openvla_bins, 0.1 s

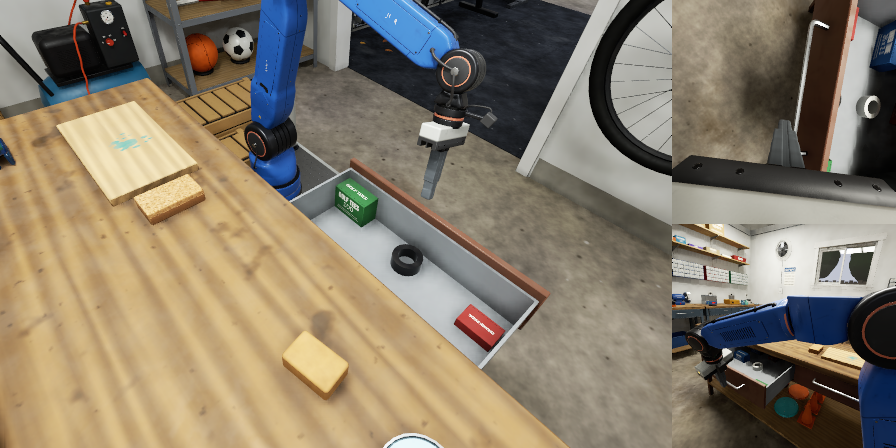R 218 -74 910, -14 87 47, -70 25 -67, 0. Camera 691, 4 -68 -73

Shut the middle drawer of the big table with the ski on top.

123 135 130 128 128 128 0
